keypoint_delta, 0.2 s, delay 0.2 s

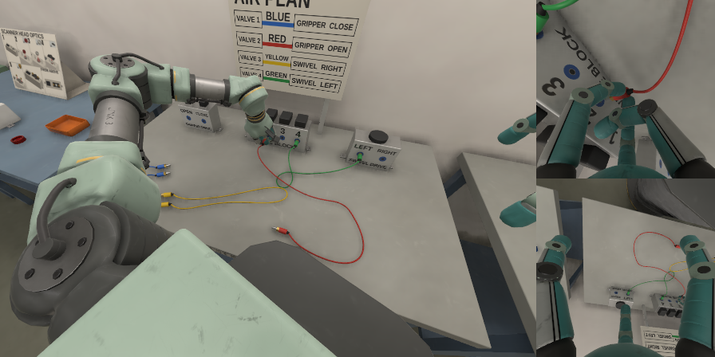R 299 153 121, 0 100 0, -80 0 60, 142, tips 0 -82 147, 71 41 147, -71 41 147. L -20 476 588, 12 94 31, -33 33 -88, 18, tips 0 -28 100, 12 -2 144, -11 -1 144. Base. Head 36 49. Camera 538, 0 76 65, 100 0 0

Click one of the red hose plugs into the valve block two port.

R500500500 L503498510505496510495507484i481501490m520501489
